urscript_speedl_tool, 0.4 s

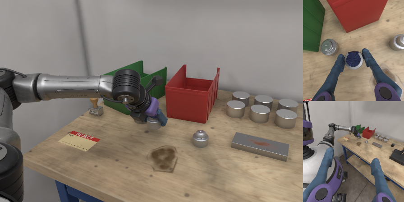R 97 69 0, -26 36 90, 95 26 17, 100. L -8 428 714, 31 78 54, 87 0 -49, 46. Camera 492, -2 46 89, 100 4 0

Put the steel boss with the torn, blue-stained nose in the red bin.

speedl(in_tool([0.000, 0.000, 0.000, 0.00, 0.00, 0.00]), a=5) # right
rq_move(0) # right
speedl(in_tool([0.016, 0.002, -0.004, 0.00, 0.00, 0.00]), a=5) # left
rq_move(161) # left
